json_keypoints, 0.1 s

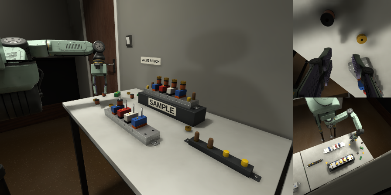R 576 220 947, -17 -31 -93, 87 -49 0, 40. Base. Camera 249 -551 1175, 63 71 -32, 75 -66 1
{"arm": {"points": [596.7, 257.5, 1058.9, 550.3, 234.6, 946.6, 602.4, 205.7, 946.8]}, "base": [0.0, 0.0, 0.000]}

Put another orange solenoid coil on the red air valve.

{"arm": {"points": [580.1, 277.0, 1046.4, 549.6, 284.2, 926.8, 601.3, 254.5, 926.7]}, "base": [0.1, 0.0, 0.000]}
